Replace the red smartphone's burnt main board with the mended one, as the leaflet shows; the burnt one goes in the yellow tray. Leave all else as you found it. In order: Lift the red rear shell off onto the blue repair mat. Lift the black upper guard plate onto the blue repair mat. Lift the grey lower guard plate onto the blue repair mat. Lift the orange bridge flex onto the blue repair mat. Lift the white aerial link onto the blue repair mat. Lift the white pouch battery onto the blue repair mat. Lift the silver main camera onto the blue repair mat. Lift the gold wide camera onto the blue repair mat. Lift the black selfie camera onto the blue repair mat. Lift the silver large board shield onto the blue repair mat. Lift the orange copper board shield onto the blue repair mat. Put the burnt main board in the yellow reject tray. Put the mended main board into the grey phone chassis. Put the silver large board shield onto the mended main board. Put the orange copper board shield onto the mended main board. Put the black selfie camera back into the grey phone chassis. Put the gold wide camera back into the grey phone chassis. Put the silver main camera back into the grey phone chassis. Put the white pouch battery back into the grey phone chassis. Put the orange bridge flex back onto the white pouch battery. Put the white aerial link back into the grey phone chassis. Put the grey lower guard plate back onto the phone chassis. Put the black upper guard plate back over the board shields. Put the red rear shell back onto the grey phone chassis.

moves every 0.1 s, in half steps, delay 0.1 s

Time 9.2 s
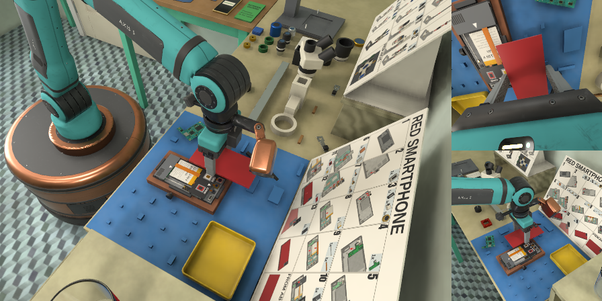C553 R502650356499600500545500589076

R614510546
R605516543
R592522536
R566526526
R541528516
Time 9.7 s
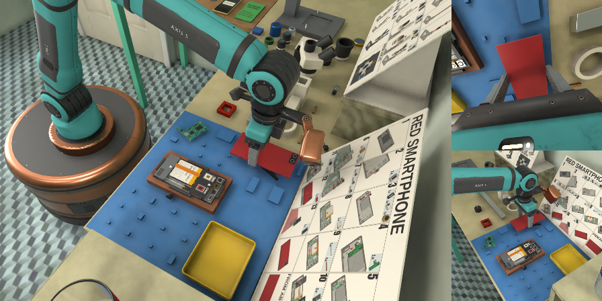C553 R526653365499600500545500589076

R516522509
R504512505
R499504502
R498502499
R498500499
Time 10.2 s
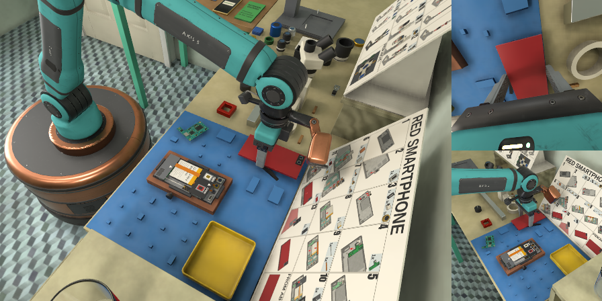C553 R530657366500600500545500589076

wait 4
R498498499
hold
hold
hold
R497498501500500500514
R497498501500500500509
hold
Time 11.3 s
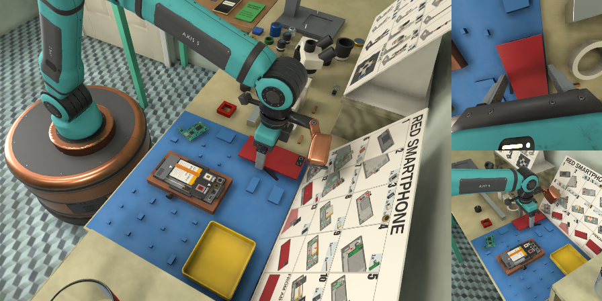C553 R530658366500600500545500589090

hold
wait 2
R497486498
R493476496
R476466486
R456466473500500500492
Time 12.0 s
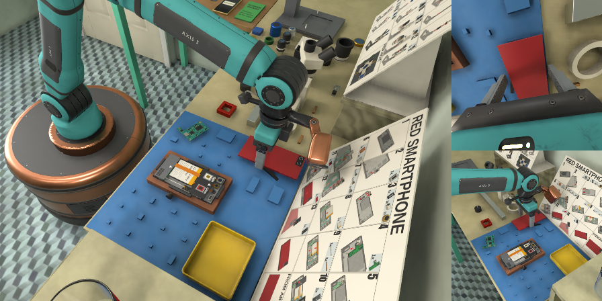C553 R529656366500600500545500589085

R432468457
R416474446
R405480440
R402484438
R402490438
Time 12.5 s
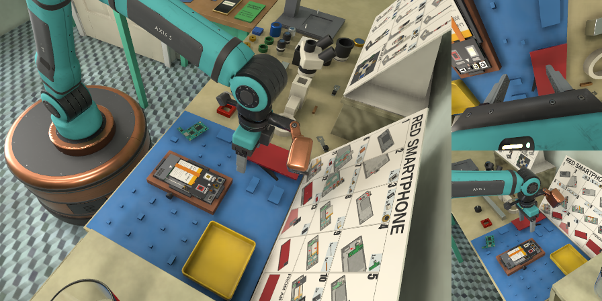C553 R515650356500600500545500589077

R405494437
R414498445
R427500454
R447502468
R464504478
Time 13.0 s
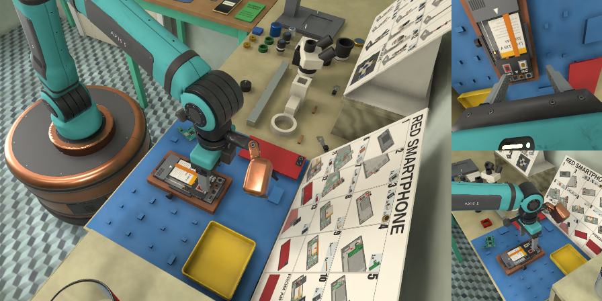C553 R495650343500600501545499589077

hold
R492500498
hold
hold
hold
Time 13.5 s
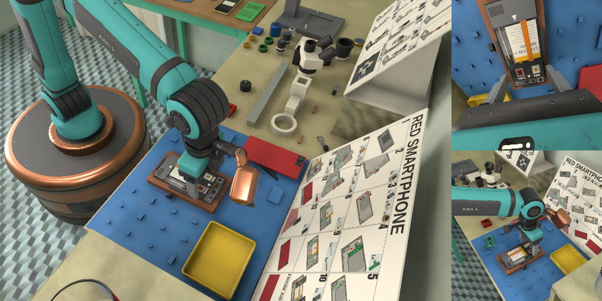C553 R490651340500600500545500589077

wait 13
R501504503498502499500
R501512503
R501516503
R499514502
hold
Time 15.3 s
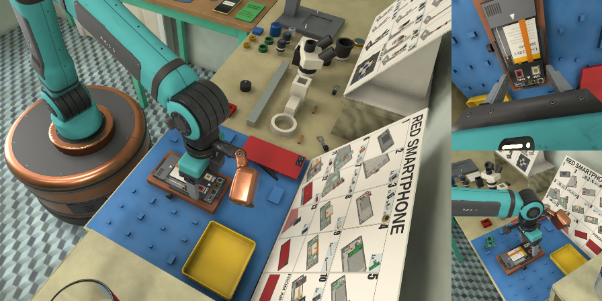C553 R491652341500600500546500589077

R499502502
hold
R499498502500500500494
hold
R499498502500500500494
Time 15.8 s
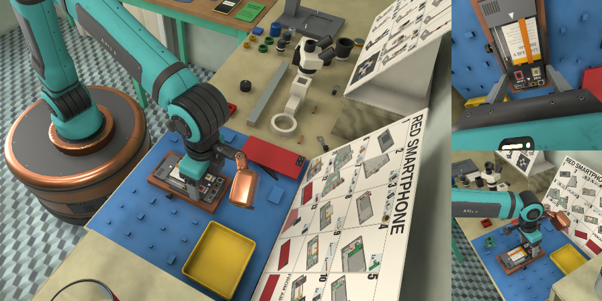C553 R491654341500600500546500589073

R499498502
hold
R499498502500500500494
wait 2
R499496502
hold
R499494502
R499494502
R499492502
R499490502
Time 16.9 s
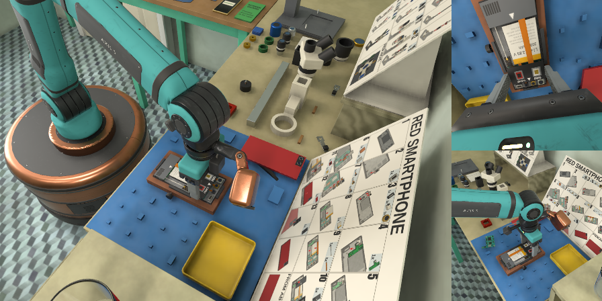C553 R491653341500600500546500589071

R499484502
R499482502
R499484502
hold
hold
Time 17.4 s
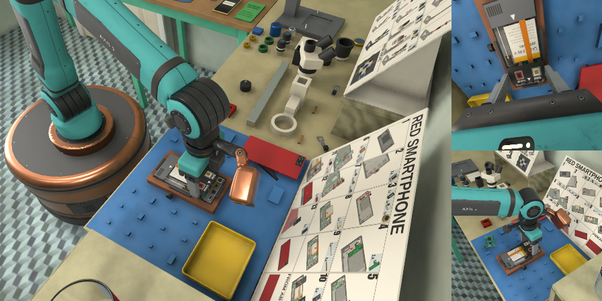C553 R491651341500600500546500589071

hold
R497492494
R493486480
R489484459
R484488438
R478500417
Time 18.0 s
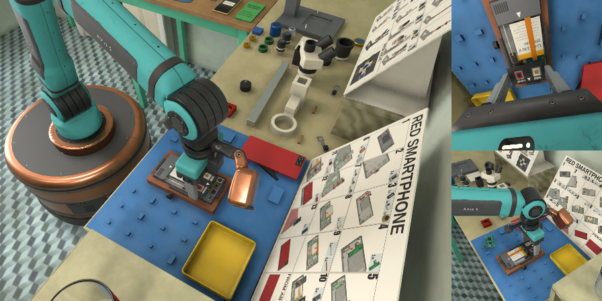C553 R490649337500600500546500589071

R473510400
R475524406
R479534419
R486538447
R492538473
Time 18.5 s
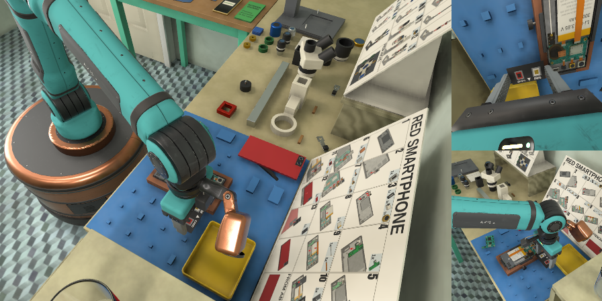C553 R485652318500600500546500589071

R496526491
R498516499
hold
R499502502
hold
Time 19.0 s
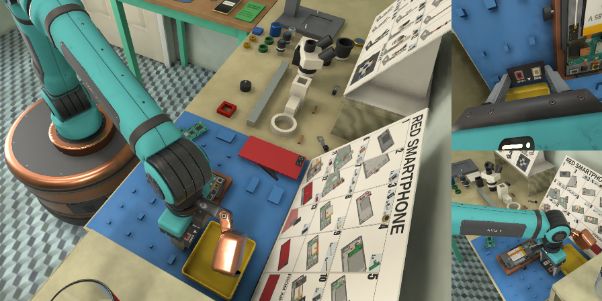C553 R484659314500600500546500589071

hold
hold
R501496503500500500514
R501496503500500500506
hold
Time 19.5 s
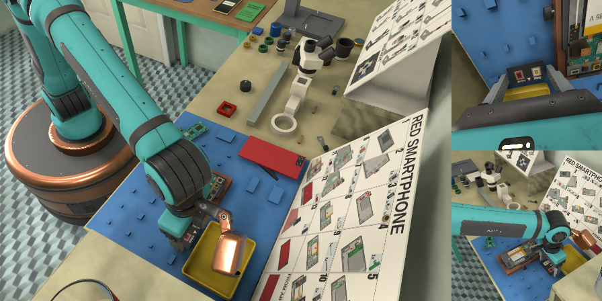C553 R484659314500600500546500589085

hold
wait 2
R498490503
R498484503500498500500
R495472509500492500500
R493466517500482500460
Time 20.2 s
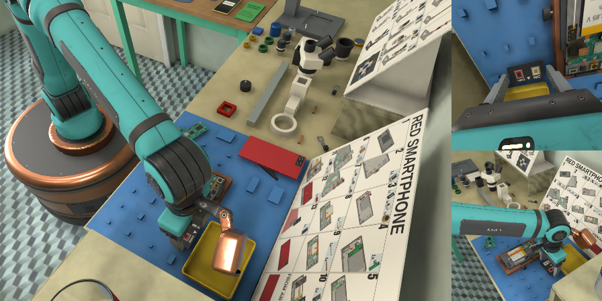C553 R484657314500600500545500589077

R486460533498464499460
R478460547498446499460
R472462562500428500480
R467470571500416500500
R466478577500408500500
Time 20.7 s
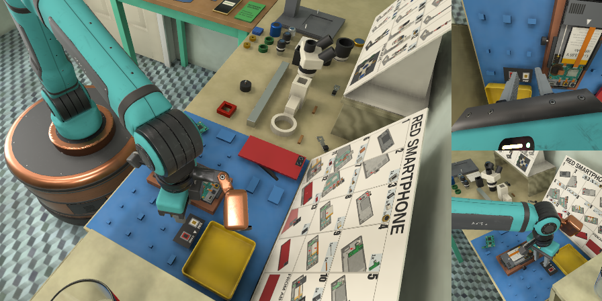C553 R480650323500600499510501599034

R463484582500406500500
R463490582502406501500
R463494582502406501500
R465498574502412501500
R468502569502420501500
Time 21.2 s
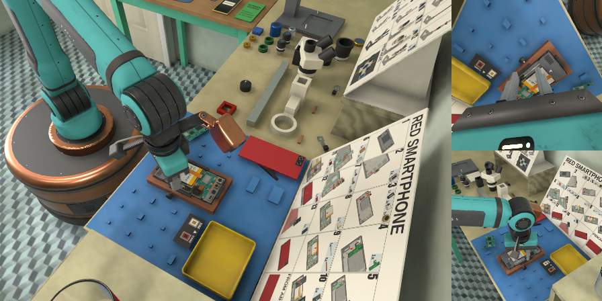C553 R472647340500600499441501581034

R473506556502434501500
R479510546500448500500
R485510531500466500500
R491512520500480500500
hold
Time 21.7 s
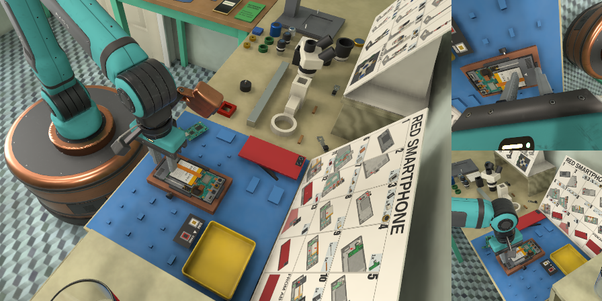C553 R467650351500600499412501548034

hold
hold
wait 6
R499506502500498500500
R499514502
R499518502
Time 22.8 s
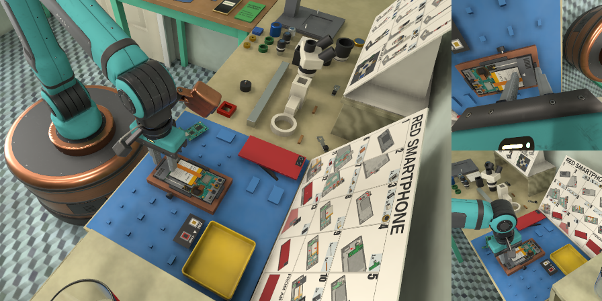C553 R467651351500600500411500546034

R499514502
hold
R499502502
hold
R499498502500500500494
hold
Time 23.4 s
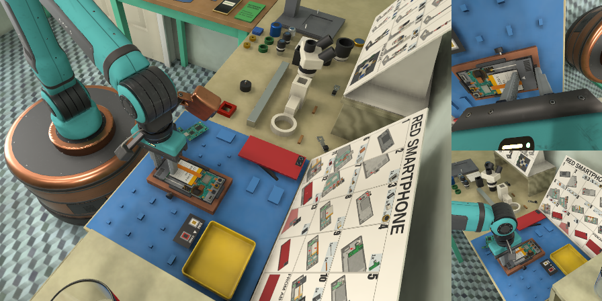C553 R467654351500600500411500545034

R499498502500500500494
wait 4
R499496502
hold
R499494502
R499490502
R499488502
R499482502
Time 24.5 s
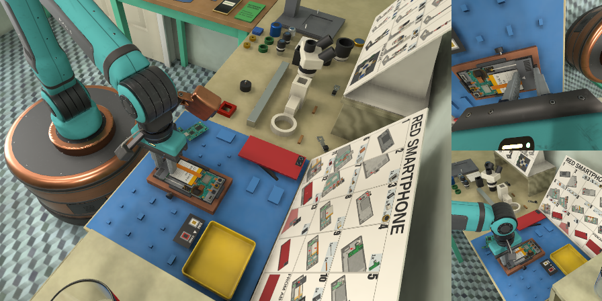C553 R467653351500600500411500545028

R499482502
hold
hold
hold
hold
R499488493
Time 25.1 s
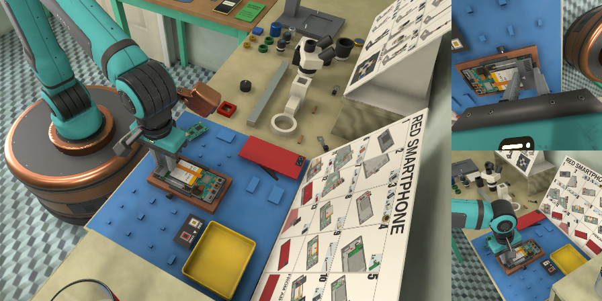C553 R467651351500600500411500545028

R500480479
R504476452
R508480424
R513492395
R515506383
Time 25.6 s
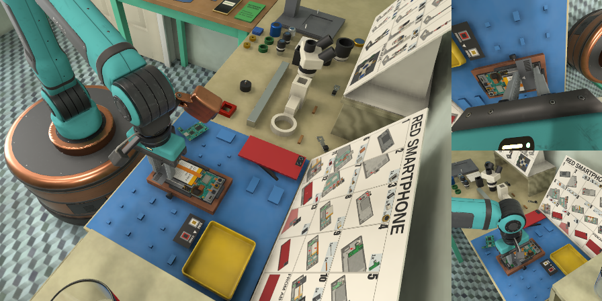C553 R468647342500600500411500545028

R514528386
R511542403
R507548435
R503544465
R501532489
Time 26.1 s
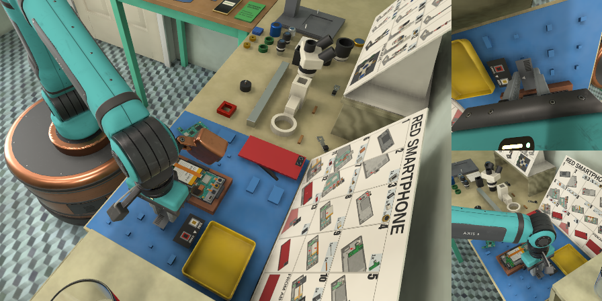C553 R471655320500600500411500545028

R501518498500500500500
R499506502
R499500502
hold
hold
R501498503500500500514
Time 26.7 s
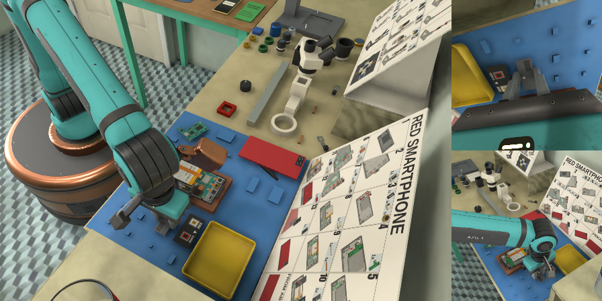C553 R471659319500600500411500545028

R501498503500500500506
hold
hold
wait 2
R500484504
R500472512
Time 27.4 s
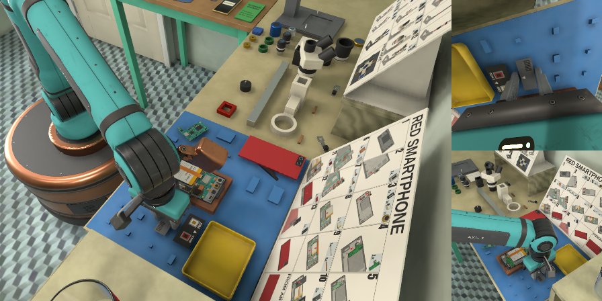C553 R471659319500600500411500545034

R506458533
R514454561500500500540
R524460592500500500540
R530470611500500500540
R530482611500500500521
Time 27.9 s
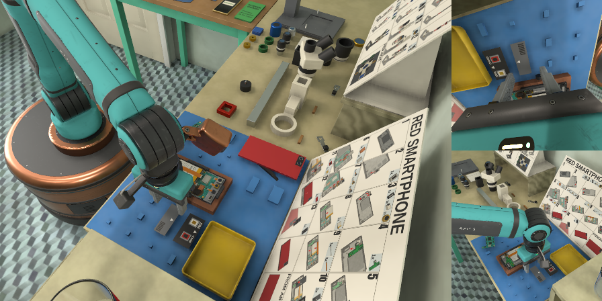C553 R473652328500600500411500545064

R527492600
R520500575
R513504551
R506504526
hold
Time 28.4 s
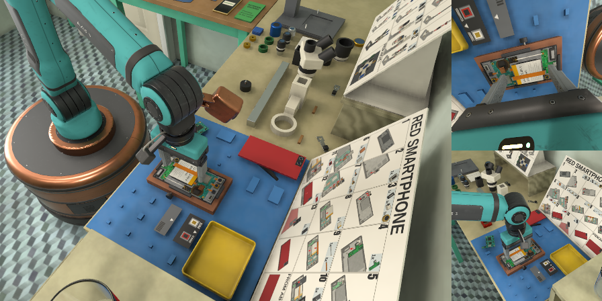C553 R479650347500600500411500545085

hold
hold
hold
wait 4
R499506502
R499514502
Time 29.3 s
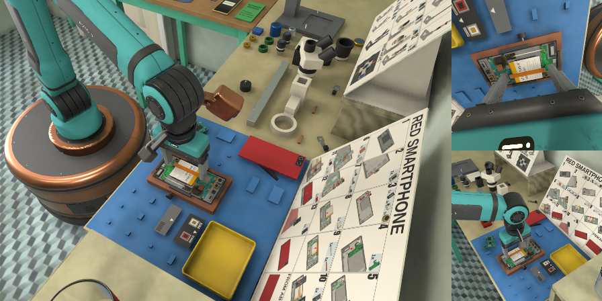C553 R479651349500600500411500545085

R499516502
R499512502
R499506502
R499504502
hold
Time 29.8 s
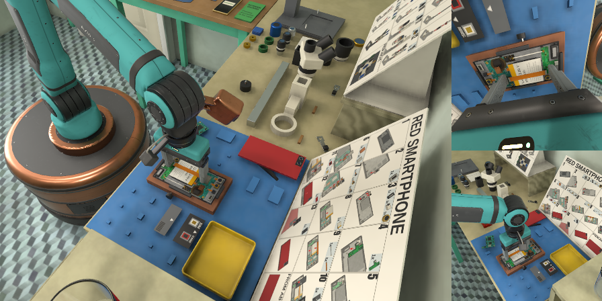C553 R479654349500600500411500545085

R499498502498500499495
hold
hold
R499500502500500500495
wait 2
R499498502500500500500
R499498502500500500505
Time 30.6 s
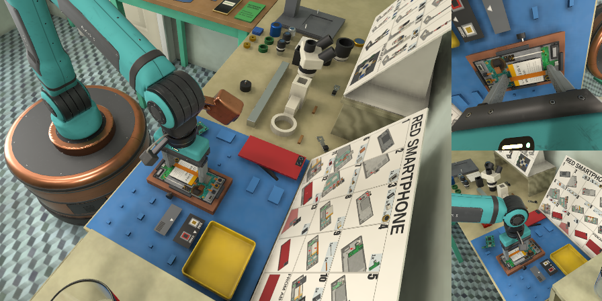C553 R479654349500600500411500546080

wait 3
R499496502
hold
R499494502
hold
R499494502
R499492502
R499488502
R499486502
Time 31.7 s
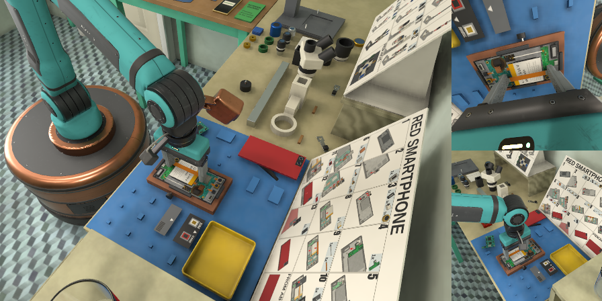C553 R479653349500600500411500546080

R499484502
hold
R499492502
hold
hold
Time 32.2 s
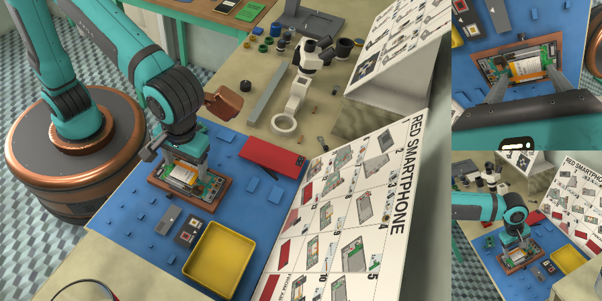C553 R479651349500600500411500546080

R505492507
R512490516
R525490533
R535494547
R552500563
R559506574
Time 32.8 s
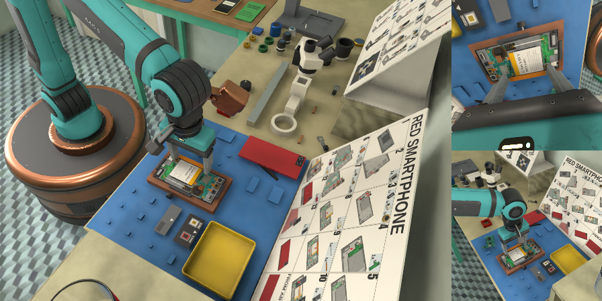C553 R483650353500600500411500546080

R560516573
R552524563
R534530542
R518532526
R506524510
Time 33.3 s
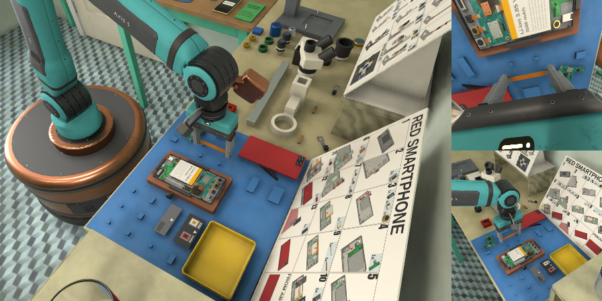C553 R495654367500600500411500545080

R502514505
hold
R497500501
hold
hold
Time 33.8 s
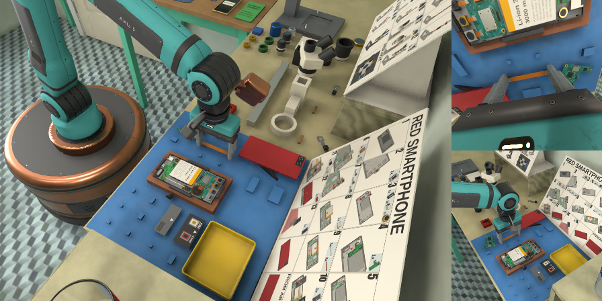C553 R496658369500600500411500546080

R499498502
R499498502500500500514
R499498502500500500506
hold
hold
